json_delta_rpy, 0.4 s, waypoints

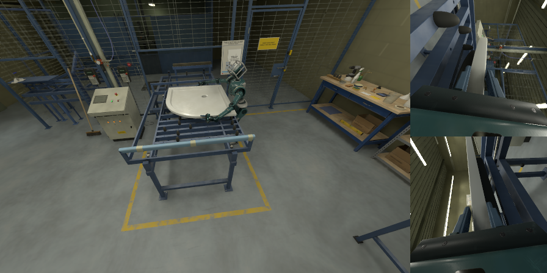R 651 -535 970, 85 51 -11, 1 -21 -98, 36. L 655 526 981, 85 -52 -10, -2 -22 98, 35. Base. Camera 760 2049 2012, -7 -74 -67, -99 12 -3

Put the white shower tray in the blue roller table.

{"right": {"position": {"x": -1.8, "y": 1.1, "z": 31.0}, "rotation": {"roll": 2.7, "pitch": -4.6, "yaw": -0.3}, "grip": 0.00}, "left": {"position": {"x": -3.5, "y": -0.7, "z": 28.6}, "rotation": {"roll": -2.9, "pitch": -4.4, "yaw": 0.3}, "grip": 0.00}, "base": {"forward": -0.2, "left": 0.0, "turn_left": 0.0}}
